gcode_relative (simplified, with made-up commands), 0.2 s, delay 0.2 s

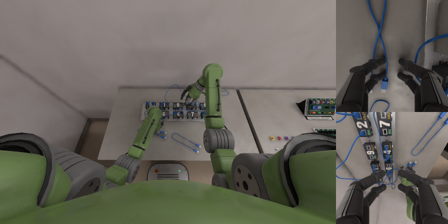R 513 -108 248, -1 39 -92, -100 2 2, 27, tips 18 -21 147, 18 21 147, -18 21 147, -18 -22 147. L 416 79 15, 0 0 -100, 99 -16 0, 27, tips 19 21 147, 18 -22 146, -18 -22 146, -18 21 146. Base. Head 0 60. Camera 99 0 842, 49 0 -87, 0 -100 0

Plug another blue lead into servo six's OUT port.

T1 G91 G1 X0.4 Y0.1 Z-0.2 A0.0 B0.0 C0.0 S26.8
T2 G91 G1 X2.1 Y-0.6 Z7.9 A0.0 B0.0 C0.0 S26.7
